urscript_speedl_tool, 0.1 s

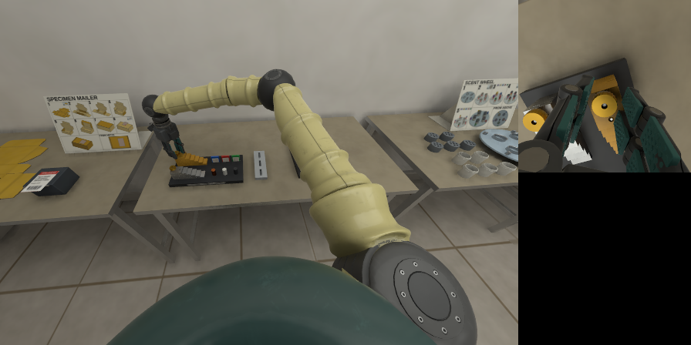R -406 551 647, 0 100 1, 51 0 86, 37. Base. Head -28 47. Camera 653, 0 73 68, 100 0 0

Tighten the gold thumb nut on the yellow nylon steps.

speedl(in_tool([0.000, 0.000, 0.000, 0.00, 0.00, 0.00]), a=5)
rq_move(172)
set_base([0.000, 0.000, 0.00])
set_head([0.00, 0.00])
